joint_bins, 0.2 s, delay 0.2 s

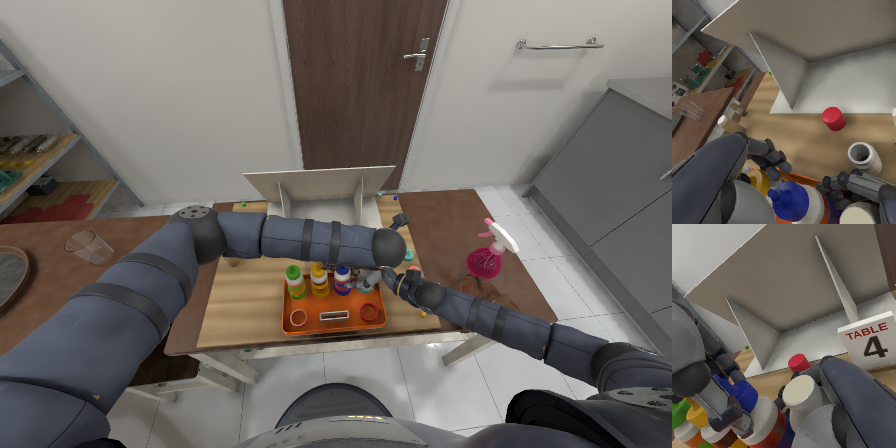R joints 16 48 -60 100 30 5 86, 448 -69 89, 3 94 -35, 100 -3 0, 35, tips 15 14 125, 22 65 126, 3 64 125, -13 58 122, -27 60 109. L joints 72 -2 -100 92 48 -112 140, 442 -51 144, 0 0 -100, -70 -72 0, 55, tips 15 -12 125, 23 -82 125, 6 -82 125, -10 -40 66, -22 -39 60. Torso joints 743. Base. Camera 127 -8 699, 63 -6 -77, -9 -100 0

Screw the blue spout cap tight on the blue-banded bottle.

128 128 128 128 128 128 128 54 128 128 128 128 128 128 128 128 128 128 128 128 128 128 128 128 128 128 128 128 128 128 108 128 126 128 128 131 128 128 131 128 128 128 128 128 128 128 128 128 128 128
